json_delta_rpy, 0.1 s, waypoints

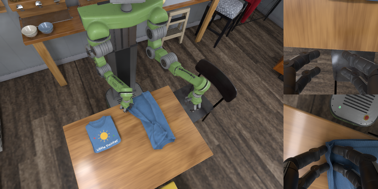R 341 -139 12, 0 0 -100, -36 93 0, 7, tips 19 -12 144, 18 10 143, -18 11 143, -18 -10 143. L 585 262 171, 10 0 -99, -99 0 -10, 40, tips 18 28 147, 18 -28 146, -18 -28 146, -18 28 146. Base. Camera 863 -344 1205, -43 27 -86, 44 90 6

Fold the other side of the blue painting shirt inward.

{"right": {"position": {"x": 0.3, "y": -0.1, "z": -3.3}, "rotation": {"roll": -0.3, "pitch": 0.0, "yaw": 0.0}, "grip": 0.00, "thumb": {"thumb_x": 0.0, "thumb_y": 4.4, "thumb_z": -0.7}, "index": {"index_x": 0.0, "index_y": -5.1, "index_z": -0.9}, "middle": {"middle_x": 0.0, "middle_y": -5.3, "middle_z": -0.6}, "ring": {"ring_x": 0.0, "ring_y": 5.8, "ring_z": -1.6}}, "left": {"position": {"x": 0.0, "y": -0.3, "z": 0.4}, "rotation": {"roll": 0.1, "pitch": 0.0, "yaw": -0.7}, "grip": 0.31, "thumb": {"thumb_x": 0.0, "thumb_y": 0.1, "thumb_z": 0.0}, "index": {"index_x": 0.0, "index_y": -0.1, "index_z": -0.1}, "middle": {"middle_x": 0.0, "middle_y": -0.1, "middle_z": -0.1}, "ring": {"ring_x": 0.0, "ring_y": -0.1, "ring_z": 0.0}}, "base": {"forward": -1.1, "left": 0.1, "turn_left": 0.0}}
